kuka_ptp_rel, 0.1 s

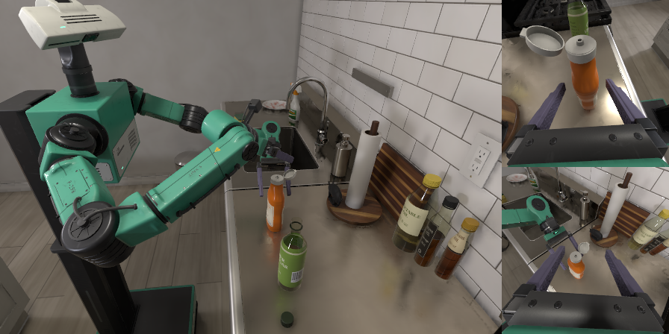R joints 59 61 -42 101 -91 57 -11, 550 -124 1203, 62 55 -57, 66 -75 0, 80. L joints 64 8 -54 24 -73 75 -95, 573 -47 1012, -4 -81 -59, -100 4 0, 80. Torso joints 855. Camera 411 -771 1563, 9 85 -52, 99 -11 1

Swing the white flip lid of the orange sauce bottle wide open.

R: PTP_REL {A1 -0.11, A2 0.19, A3 0.09, A4 0.08, A5 0.17, A6 -0.03, A7 -0.09}
L: PTP_REL {A1 0.32, A2 2.27, A3 0.33, A4 2.08, A5 0.20, A6 1.39, A7 0.92}
